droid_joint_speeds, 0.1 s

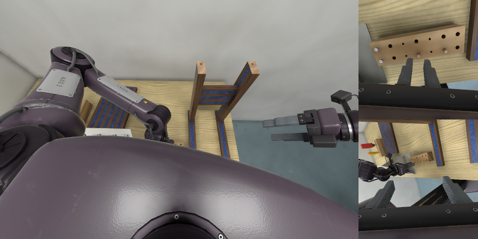R joints 95 103 -80 136 -69 46 -43, 306 -227 383, 0 71 -70, 0 -70 -71, 90. L joints 77 37 -118 134 -70 -32 4, 221 127 107, 0 0 -100, 0 -100 0, 20. Torso joints 758. Base. Camera 113 14 727, 42 11 -90, 25 -97 0

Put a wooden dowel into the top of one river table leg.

[0.00, 0.00, 0.00, 0.00, 0.00, 0.00, 0.00, 0.18, -0.06, 0.00, -0.04, -0.07, 0.07, -0.06, -0.08, 0.82, -0.001, 0.000, 0.000, 0.00]
